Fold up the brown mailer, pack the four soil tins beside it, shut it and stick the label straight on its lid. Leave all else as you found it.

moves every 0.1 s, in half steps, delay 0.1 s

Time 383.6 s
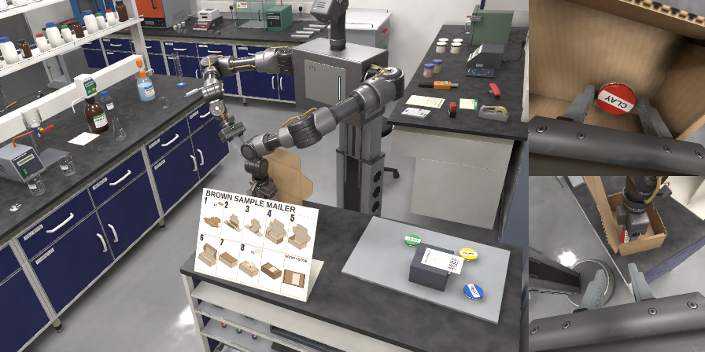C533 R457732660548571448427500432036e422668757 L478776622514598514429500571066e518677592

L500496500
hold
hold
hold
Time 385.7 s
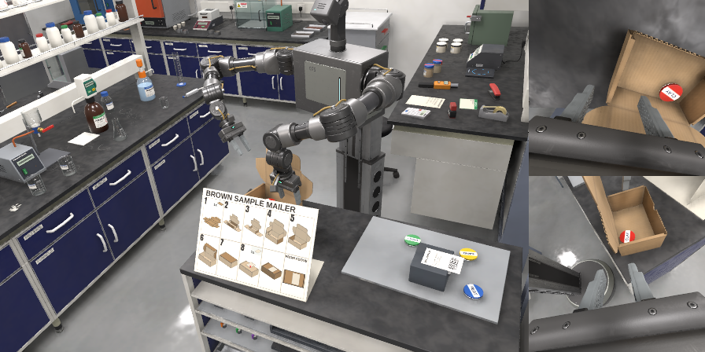C533 R457732660548571448427500432036e422669757 L502751591513598516424500565069e544656559

L564500440500494500500e568490459
L567500439500492500500e571488465
L569500441500492500500
L570502445501492499500
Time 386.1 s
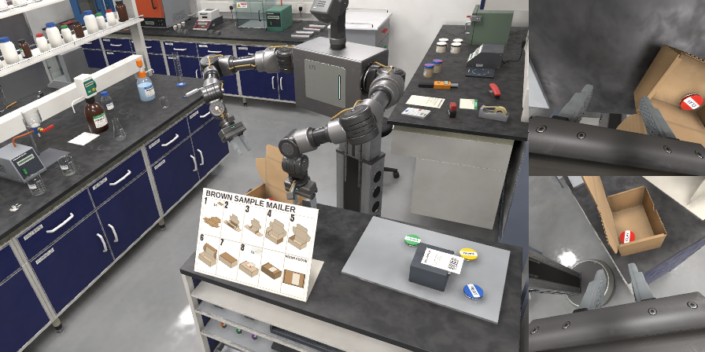C533 R457732660548571448427500432036e422668757 L516751578512598516420500561073e558654550

L572498446500490500500
L575504452500490500505
L576506453500490500500
L579508459499488499500
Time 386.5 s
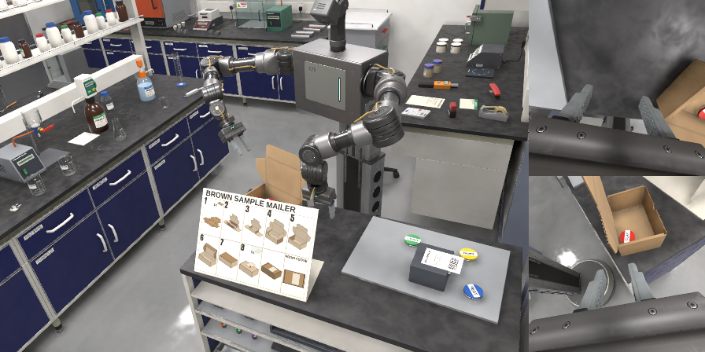C533 R457732660548571448427500432036e422669757 L530751567511598517417500555073e575654543

L581508463499488499500
L581506469500488500500e585498491
L584506471500486500500e586498495
L586508478500486500500e589502498
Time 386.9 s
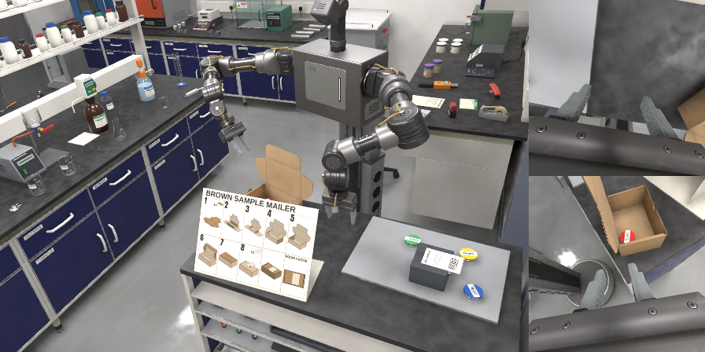C533 R457733660548571448427500432036e422669757 L547753559510598518412500548078e593655540

L588510481501486499503e588506502
L589512484501484499500
L587510485500484500500
L586510487500484500495
